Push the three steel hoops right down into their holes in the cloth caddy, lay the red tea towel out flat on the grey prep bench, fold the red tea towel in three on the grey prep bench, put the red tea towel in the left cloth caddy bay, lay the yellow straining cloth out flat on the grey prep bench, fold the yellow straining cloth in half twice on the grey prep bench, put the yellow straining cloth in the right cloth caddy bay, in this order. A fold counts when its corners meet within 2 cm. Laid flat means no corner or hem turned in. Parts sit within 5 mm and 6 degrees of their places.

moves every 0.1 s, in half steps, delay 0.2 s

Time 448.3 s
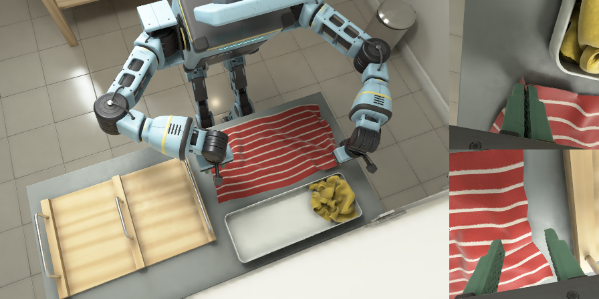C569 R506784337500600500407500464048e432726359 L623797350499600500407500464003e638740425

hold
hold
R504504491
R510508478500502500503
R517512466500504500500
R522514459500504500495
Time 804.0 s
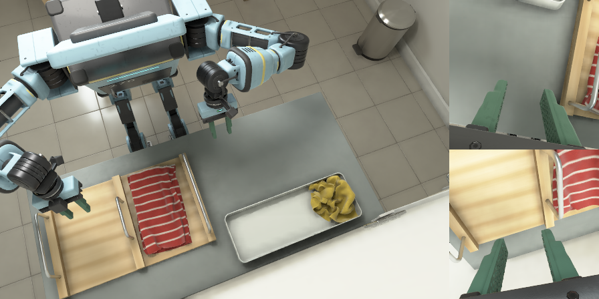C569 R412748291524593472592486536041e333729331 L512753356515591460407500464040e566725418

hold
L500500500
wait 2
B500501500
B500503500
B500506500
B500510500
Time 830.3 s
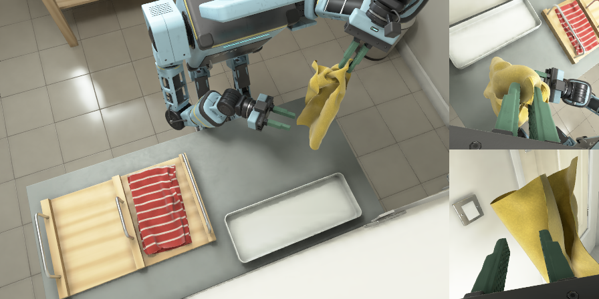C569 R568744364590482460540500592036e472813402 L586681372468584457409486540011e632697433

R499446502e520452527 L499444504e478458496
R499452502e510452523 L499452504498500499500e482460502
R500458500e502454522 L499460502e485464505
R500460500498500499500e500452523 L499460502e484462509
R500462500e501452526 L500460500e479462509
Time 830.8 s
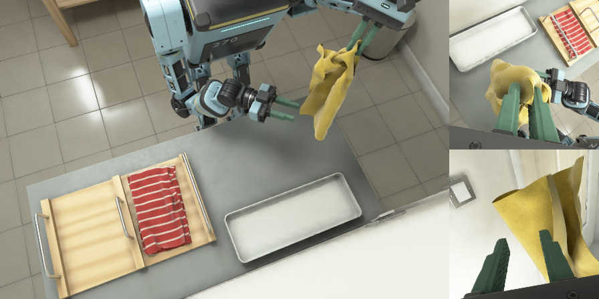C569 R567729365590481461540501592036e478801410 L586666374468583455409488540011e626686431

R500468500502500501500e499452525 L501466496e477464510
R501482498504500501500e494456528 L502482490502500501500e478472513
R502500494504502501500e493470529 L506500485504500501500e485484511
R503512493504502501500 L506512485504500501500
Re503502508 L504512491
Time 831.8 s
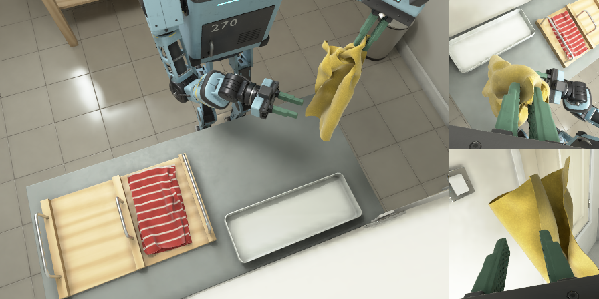C569 R568721364590482460541500591036e477787419 L586658371468584456410486540011e620677434

hold
L499498502
hold
hold
hold
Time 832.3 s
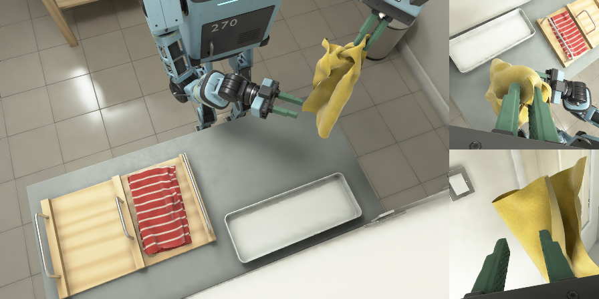C569 R568721364590482460541500591036e477787419 L586658371468584456410486540011e620677435

hold
hold
hold
hold
hold
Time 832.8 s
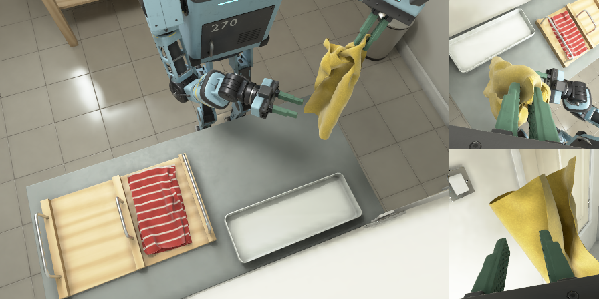C569 R568721364590482460541500591036e477787419 L586658371468584456410486540011e620677435

hold
hold
hold
hold
hold
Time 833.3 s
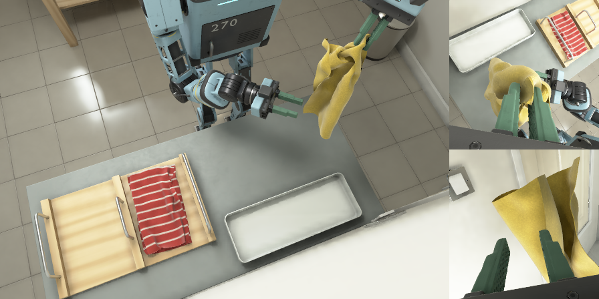C569 R568721364590482460541500591036e477787419 L586658371468584456410486540011e620677435

hold
hold
hold
hold
hold
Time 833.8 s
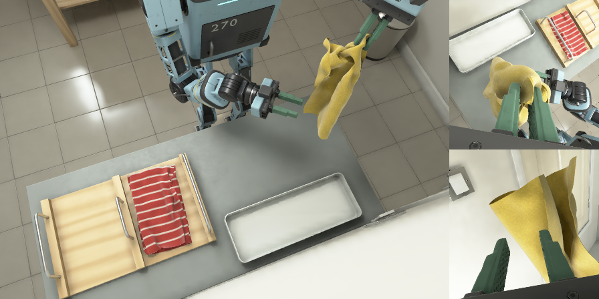C569 R568721364590482460541500591036e477787419 L586658371468584456410486540011e620677435

hold
hold
hold
hold
hold
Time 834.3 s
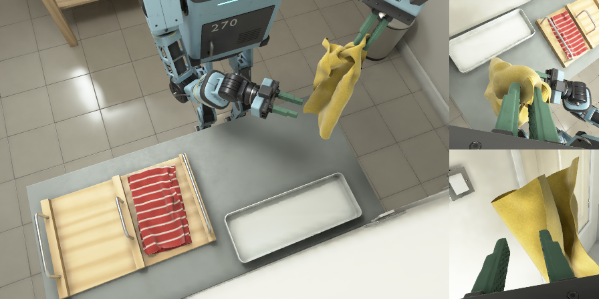C569 R568721364590482460541500591036e477787419 L586658371468584456410486540011e620677435

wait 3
R499504502501494503500
R499510504500490504500
R498514506502486507500
R498518510502482507500
R498520512501480509500
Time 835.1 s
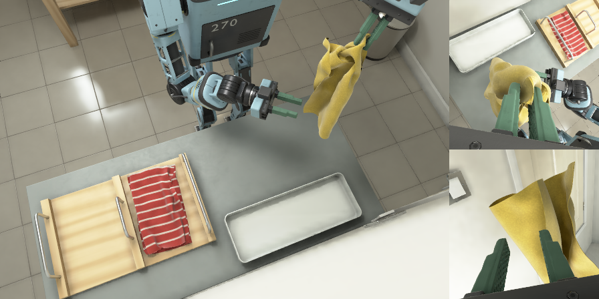C569 R568722365592484464536500593036e475787417 L586658371468584456410486540011e620676435

R498520510503480510500
R500520511503480510500
R504518512501480509500
R511516511502480507500
R516516508502482507503
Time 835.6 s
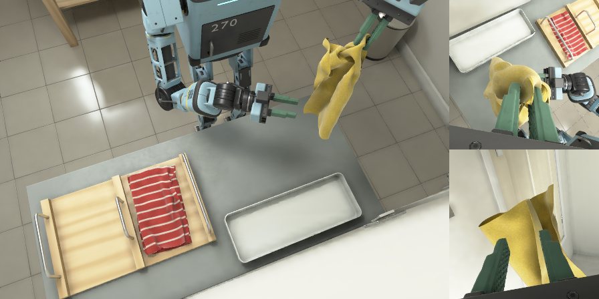C569 R567728368598493482519501598036e465784408 L586658371468584456410486540011e620676435

R522514504502488505500
R527510502500492504494
R532508500499492504500
R535506498499492502500
R530506499501494503500
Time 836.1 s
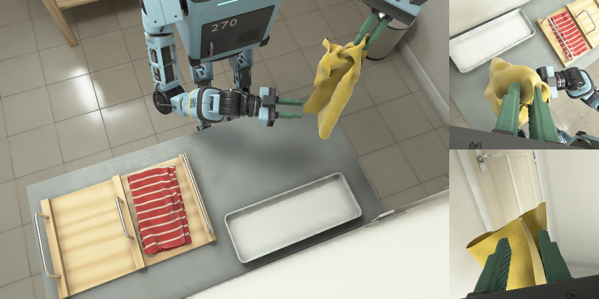C569 R573731369600498494506501600033e464780402 L586658371468584456410486540011e620677435

R524506499501496503500
R513502499
R504500500500498500503
hold
R498500499500500500494
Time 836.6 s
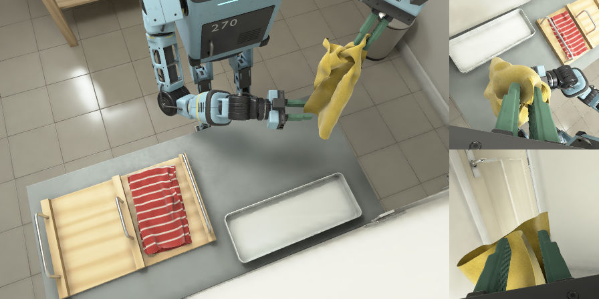C569 R579732369600500499501500600033e469777400 L586658371468584456410486540011e620676435

hold
R500500500
hold
hold
R500500500500500500485
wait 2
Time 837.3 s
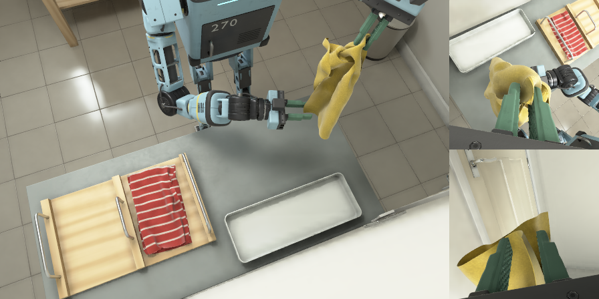C569 R579732369600500499501500600030e469777399 L586658371468584456410486540011e620676435

hold
R500500500500500500485
hold
hold
hold
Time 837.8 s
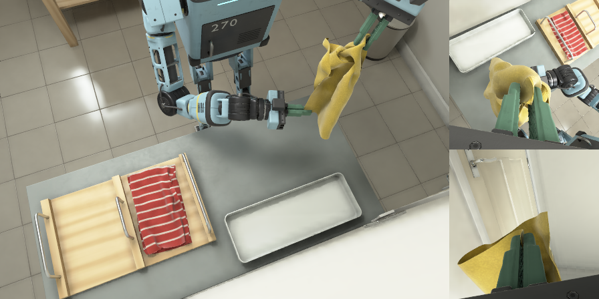C569 R579732369600500499501500600002e469777399 L586658371468584456410486540011e620676435

hold
hold
hold
hold
hold
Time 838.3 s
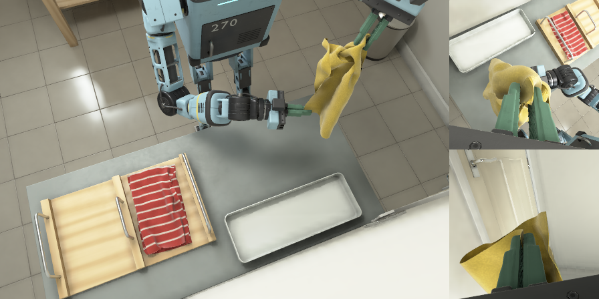C569 R579732369600500499501500600002e469777399 L586658371468584456410486540011e620676435

hold
hold
hold
hold
hold
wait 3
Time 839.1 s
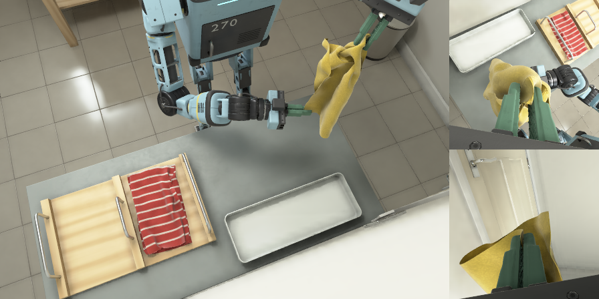C569 R579732369600500499501500600002e469777399 L586658371468584456410486540011e620676435

R494494500499500504500 L506502502502498501500
R487488499499500508500 L511504504503498503500e512500509
R484482498499498514500 L516504508502498505500
R480478497498498516500 L520506510502496505500e520502514
R474474494498498521500 L524510509504494506500e524500520
R472470495497496525500 L527510508506494507500e527500523
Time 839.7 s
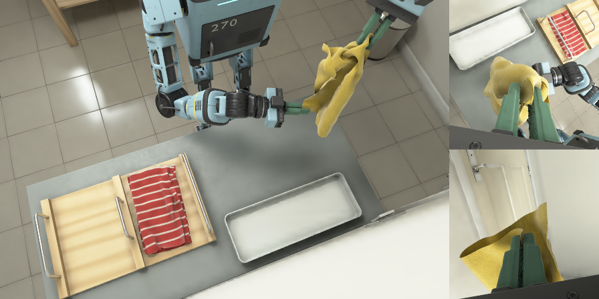C569 R577729368600507500500501600002e468775396 L589659373466584457409483538011e622677436

R471468493496496526500 L528512511506494507500e527502523
R471470491498496527500 L529512513506494507500e529502524
R469462492496496526500 L528506515505494508500e527498530
R468470494497496529500 L530514512507492509500e527502525
R468462494496496526500 L529506513505492508500e523496528
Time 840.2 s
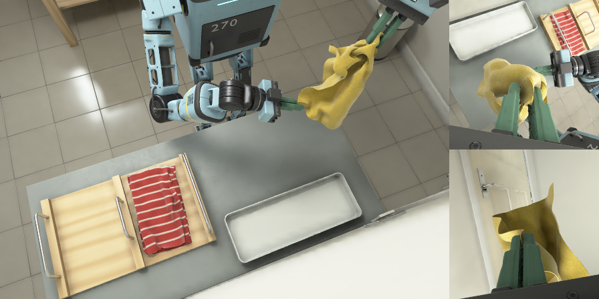C569 R569721366595530502496504600002e466761384 L596662376464584459408476532011e629677442

R468468494498496527500 L530510512506494507500e521498528
R468464494496496526500 L527510513506494507500e521498528
R469466497496496526500 L524518509505494508500e522504526
R474458501492496525500 L518522509
R480448503488496525500 L513524510497502503500
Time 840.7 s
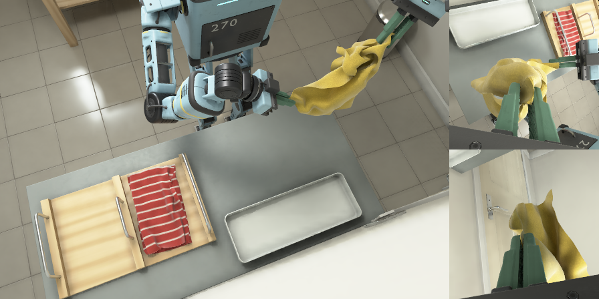C569 R560712365585553504492505600002e465744374 L604665379460583462409467524011e635677450

R483454504488496525500 L509536505497506501500
R485452505489496524500 L504536506497506503500
R487452506489496524500 L502536507497506503500
R487454506487496523500e507410494 L503538510497506501500
R488450504486496525500e496402499 L503536508497506501500
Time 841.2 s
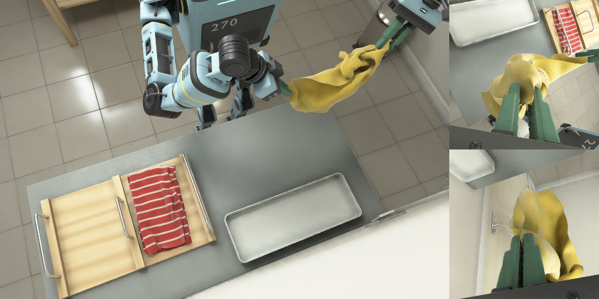C569 R554699366570572501486513598002e468722369 L607673381456581461410465527011e642683454

R487444501487498523500e500398506 L502534507497504503500
R487444501489496524500e504402512 L502534507495504502500
R489446502489496524500e507404520 L503536508495506502500
R489448502487496523500e508410524 L503536508497506501500
R486446503487496523500e507412531 L501530509497506501500
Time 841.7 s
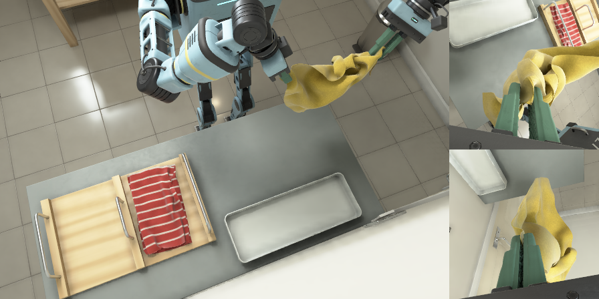C569 R551685367552585494479520596002e469696369 L607683383453579460412465533011e647692459

R484458502487498523500e509424531 L500532506497506501500
R485462501488498521500e507432531 L500524504497504503500
R489470500492498514500 L503518503
R494480500e501472515 L504516501500500500529
R497484501
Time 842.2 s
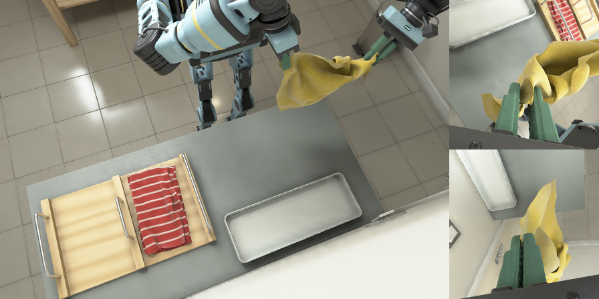C569 R547672367534593485472525593002e471674377 L608691385450577460415464538011e651698463

L500502500
hold
L501500498500500500504
hold
L501500503499502502500
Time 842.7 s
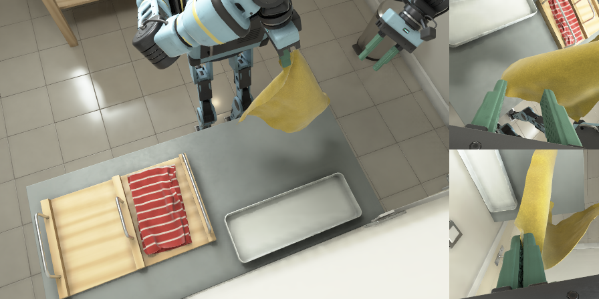C569 R547670367533593485471525592002e472671380 L608693385450577460415465538040e652700464

L509502505497504503500
L520504510494506504500
L535508516489512506500
L544510519488514508500
L538508517490512509500
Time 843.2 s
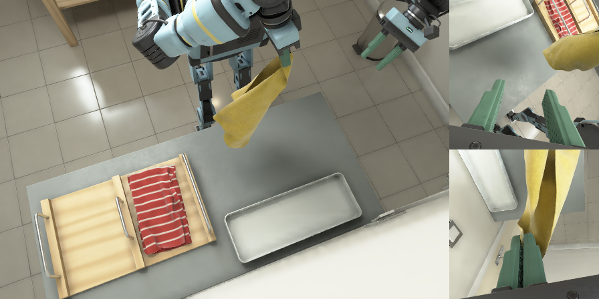C569 R547670367533593484471525592002e472670380 L611693386447574460417464543044e653701466

L525506514492510505500
L510504506495506502500
hold
L500500500
hold
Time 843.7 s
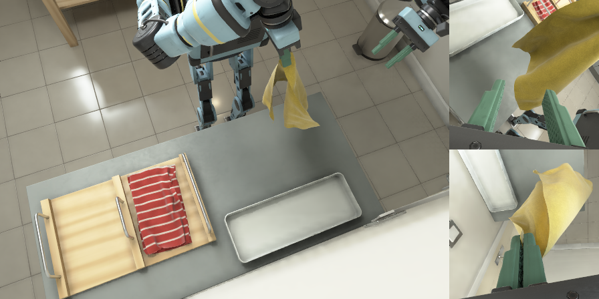C569 R547670367533593484471525592002e472671380 L618695390439568459423463553044e655706472

hold
hold
hold
hold
hold
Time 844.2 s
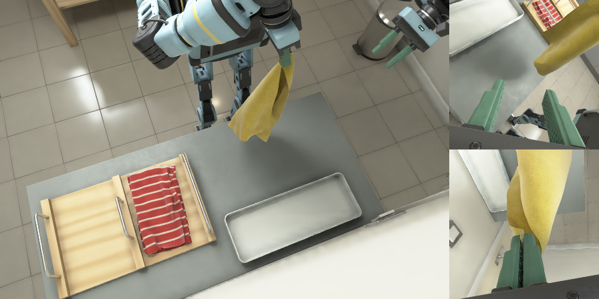C569 R547670367533593484471525592002e472670380 L618695390439568459423463553044e655706472

hold
hold
hold
hold
hold
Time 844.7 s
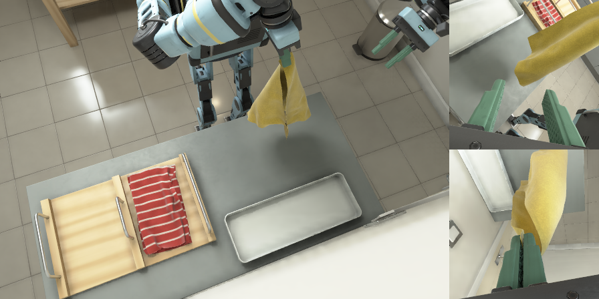C569 R547670367533593484471525592002e472671380 L618695390439568459423463553044e655706472

hold
hold
hold
hold
hold
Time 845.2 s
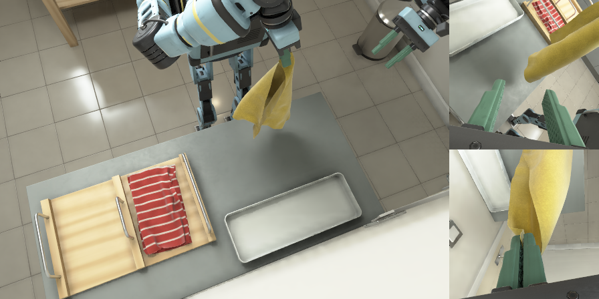C569 R547670367533593484471525592002e472671380 L618695390439568459423463553044e655706472

hold
hold
hold
hold
hold
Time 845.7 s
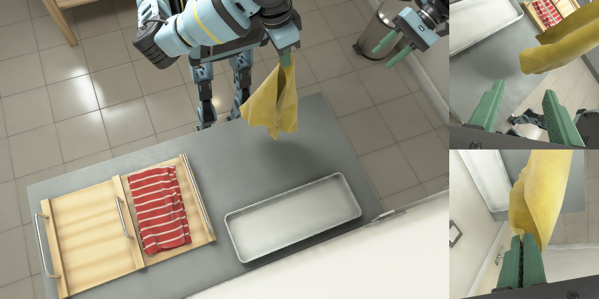C569 R547670367533593484471525592002e472671380 L618695390439568459423463553044e655706472

hold
hold
hold
hold
hold
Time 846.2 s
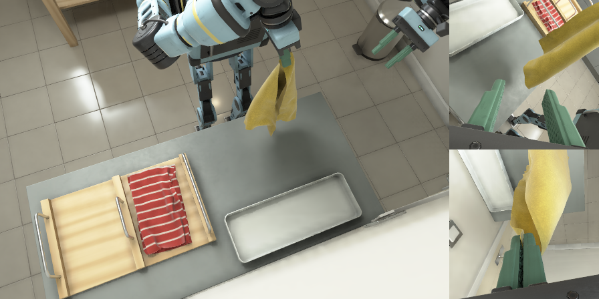C569 R547670367533593484471525592002e472671380 L618695390439568459423463553044e655706472

hold
hold
hold
hold
hold
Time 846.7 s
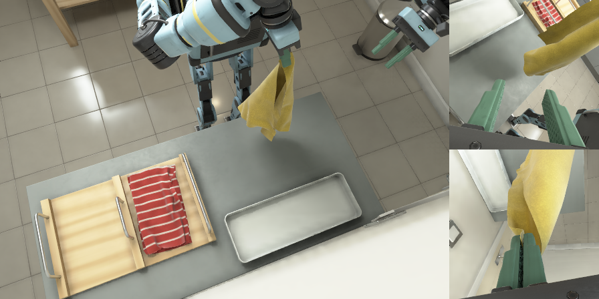C569 R547670367533593484471525592002e472671380 L618695390439568459423463553044e655706472

hold
hold
hold
hold
hold
